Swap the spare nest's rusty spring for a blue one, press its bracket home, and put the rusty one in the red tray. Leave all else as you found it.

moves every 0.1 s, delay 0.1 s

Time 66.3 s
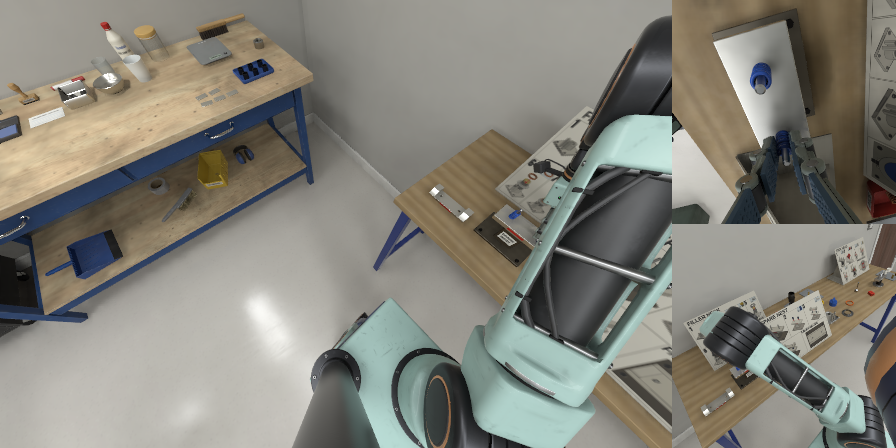C563 R643642315521594473579500561016e567528293 E549563

hold
hold
hold
hold
hold
R500491501501500501500
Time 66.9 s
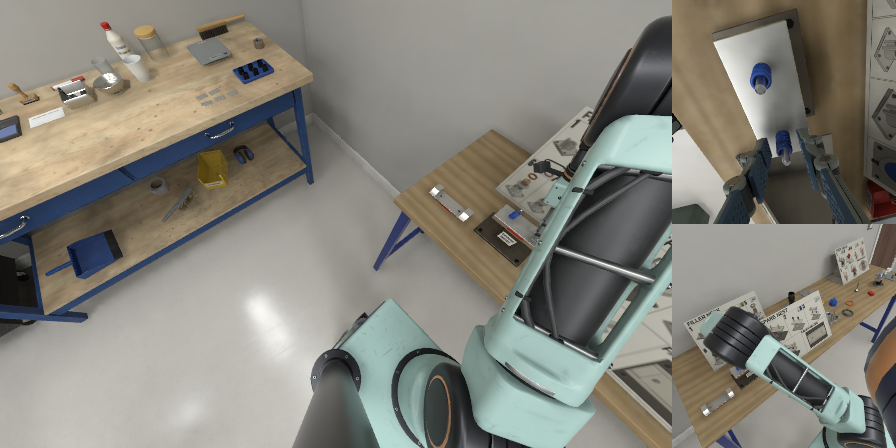C563 R643642315521594473579500561034e567528293 E549563

R499482501501500501504
R498478501501500501500
R498478502502500501504
R498480503502500502500
R497483503
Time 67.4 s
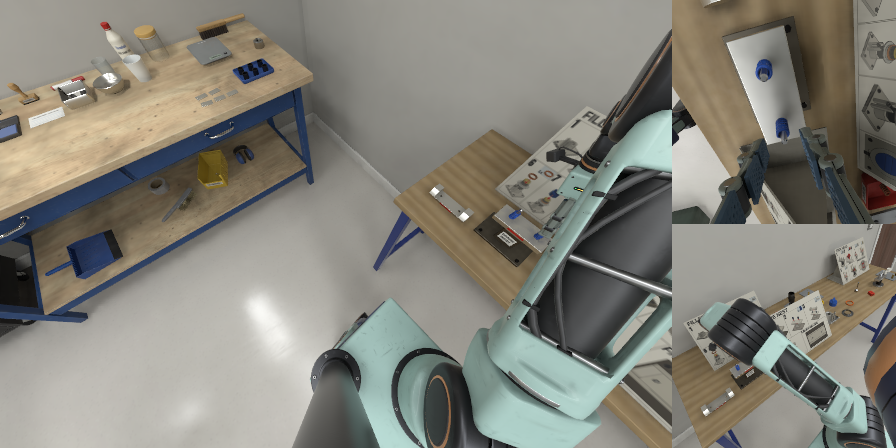C563 R642632316519595476579500561040e566524289 E549563

R495488505501500501500
R492492508502500502505
R488495512502500502500
R484496516502500502503
R479496521503500502500
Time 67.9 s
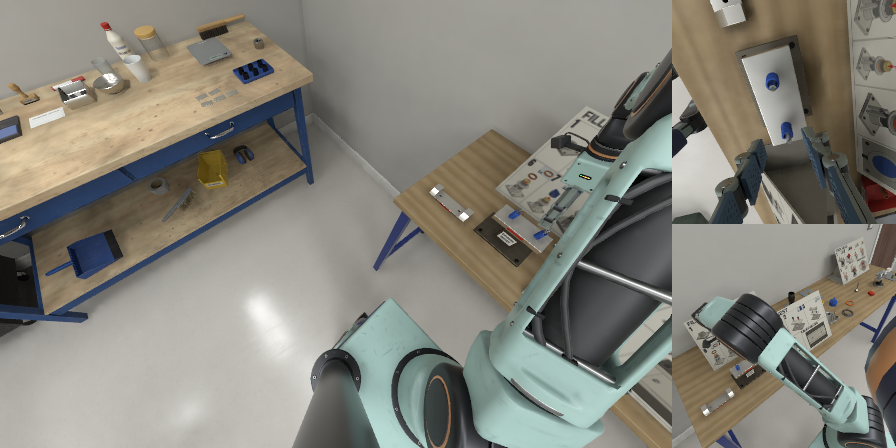C563 R637626321516596479579500561047e565521287 E549563

R477497523503501502503
R474498524502500502500
R474499525502500502503
R474499525503500502500
R476500523503500502503
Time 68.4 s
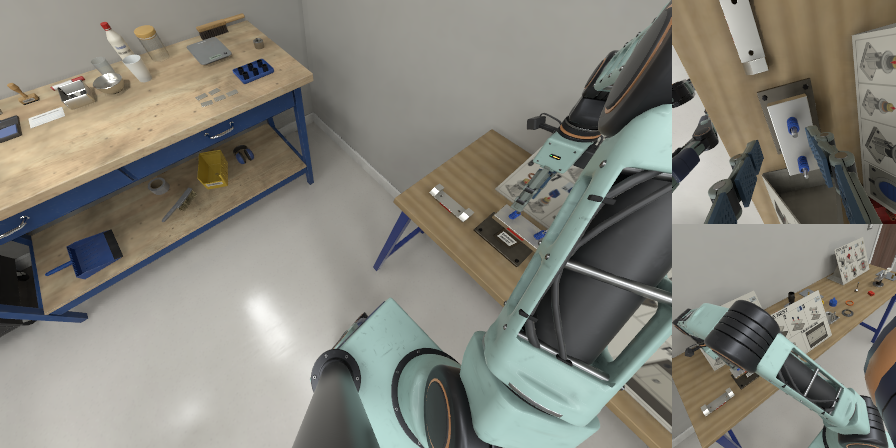C563 R624625334512598484579500561055e560521288 E549563

R477503521503500502500
R477508521503500502500
R476513522503500502500
R477517521502500503500
R479520518502500503500
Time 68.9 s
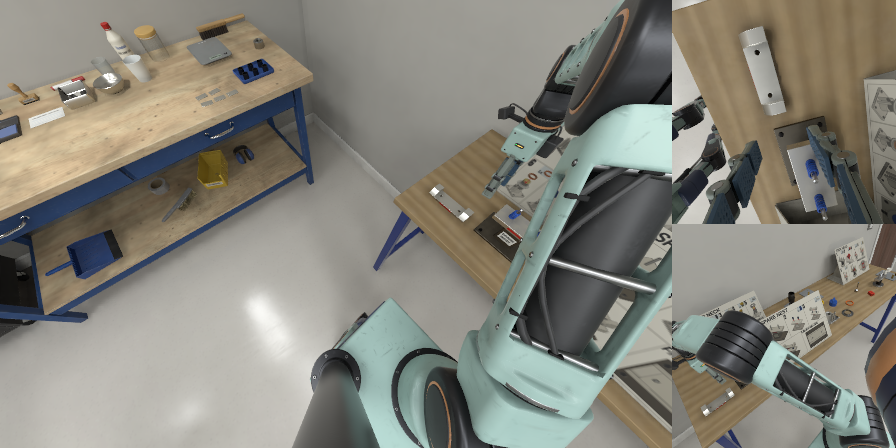C563 R612628345510599488579500561058e556523291 E549563

R481521516503500502503
R483522513503500502500
R488522510503500502500
R492524507503500502500
R495524504503500502500
